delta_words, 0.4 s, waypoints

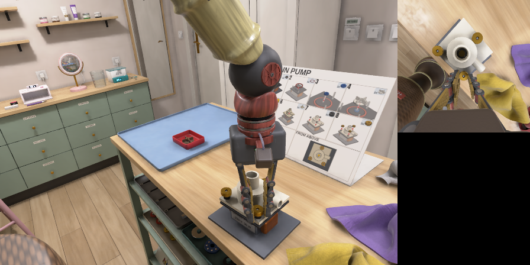R 82 368 408, 1 100 1, 100 -1 -2, 22. Camera 466, -4 42 91, 99 11 0

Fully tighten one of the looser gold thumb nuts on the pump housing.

R left 3 cw 26 close 12
